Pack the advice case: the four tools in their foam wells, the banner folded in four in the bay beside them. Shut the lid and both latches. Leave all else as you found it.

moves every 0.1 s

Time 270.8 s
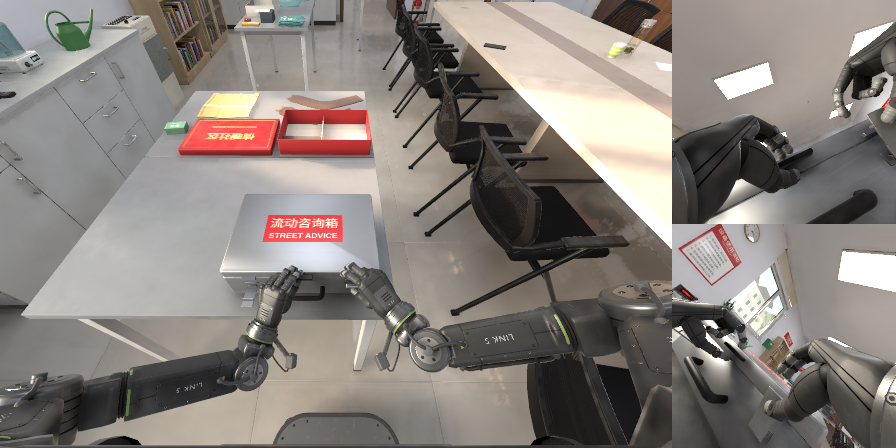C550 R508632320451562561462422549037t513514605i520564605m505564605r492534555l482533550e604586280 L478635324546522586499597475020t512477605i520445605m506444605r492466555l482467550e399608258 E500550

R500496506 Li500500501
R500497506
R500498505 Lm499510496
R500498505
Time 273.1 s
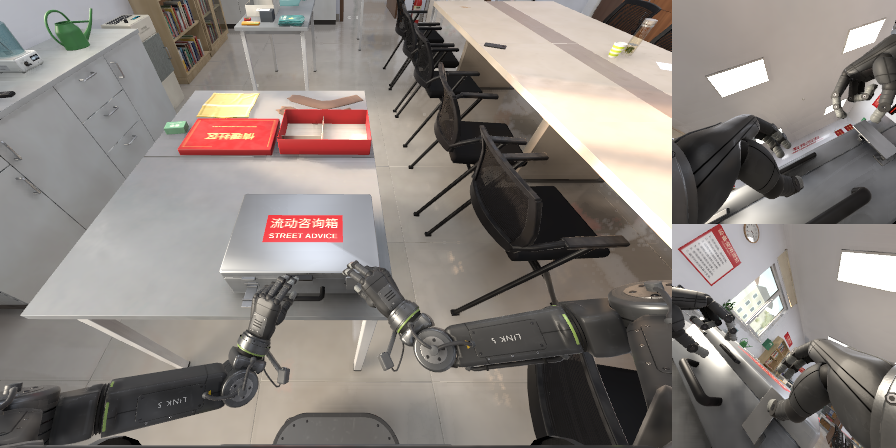C550 R510630318451562561461421548035t510517604i520564605m505564605r492534555l482533550e606584279 L475634317546529584495595470035t512485605i520436606m505441603r492466555l482467550e395605254 E500550

R510499474500499499500 L478502474493503507500m500495502
R511500475 L474505479492503507500m500496502
R513500475 L471508483492503508500
R516500474499499500500e514494485 L470509485491503509500m500499500
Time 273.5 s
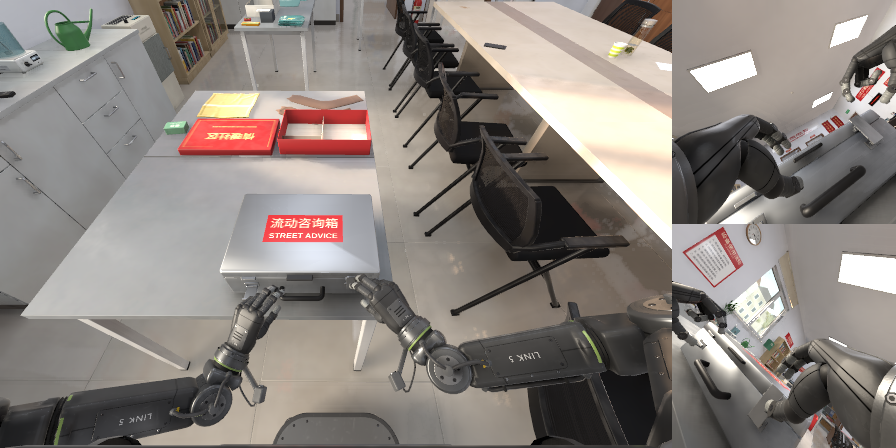C550 R513630310451562561460422548037t512515604i520564605m505564605r492534555l482533550e610584274 L467636310545540580486592462037t512486605i520436606m506436606r492466555l482467550e387597250 E500550

R518499472e516491483 L469509488490504510500
R521499471499498499500e517489481 L469510491489504511500
R523499472e518489476 L469511497490504510500
R524501474e520490471 L470512502491503509500
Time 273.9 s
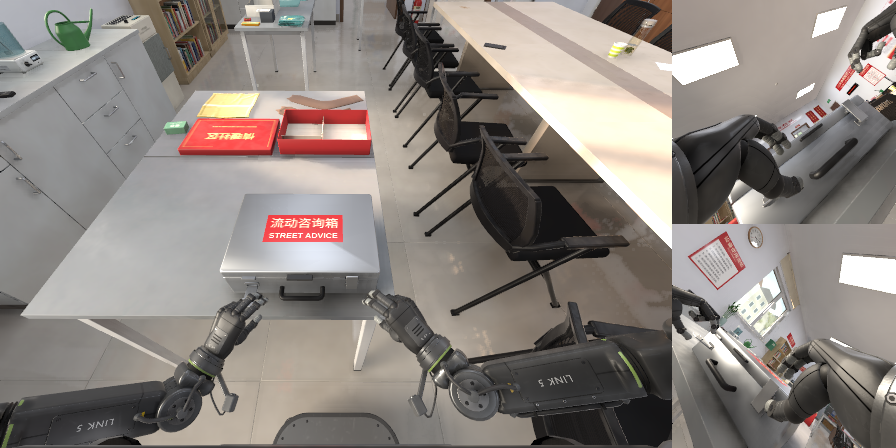C550 R520629302451564559459423549037t512515604i520564605m505564605r492534555l482533550e615581269 L457640308544553573474585453038t512486605i520436606m506436605r492466555l482467550e380588247 E500550

R525502477499499500500e519489470 L473510510493502506500
R526502479499499500500 L479508519496501504500
R524501482 L486505523
R519501487499499499500 L493502521
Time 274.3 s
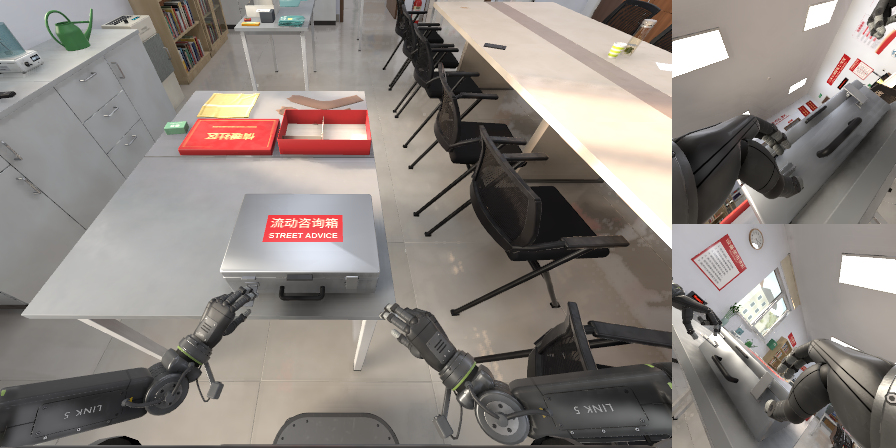C550 R528630295450564558459423549037t512515604i520564605m505564605r492534555l482533550e620577259 L451643313542558569470581450038t512486605i520436606m506436605r492466555l482467550e378583248 E500550

R512501492 L498498515
L500493508
L500489503
R501500498 L500487501
